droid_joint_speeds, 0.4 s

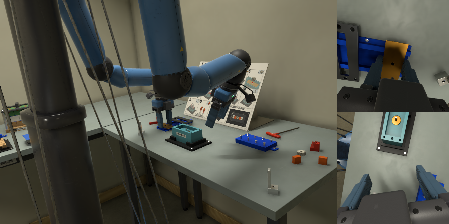R joints 0 -3 100 24 -100 -97, 400 -125 920, -8 40 -91, 98 20 1, 93. L joints 1 10 71 0 -80 -101, 483 225 822, 0 0 -100, -98 18 0, 40. Torso joints 823. Base. Camera -410 -699 1238, 68 68 -27, 68 -72 -10

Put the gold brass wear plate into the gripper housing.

[0.00, 0.00, 0.00, 0.00, 0.00, 0.00, 0.01, -0.01, -0.04, 0.16, 0.00, -0.13, 0.01, 0.63, 0.000, 0.000, 0.000, 0.000]
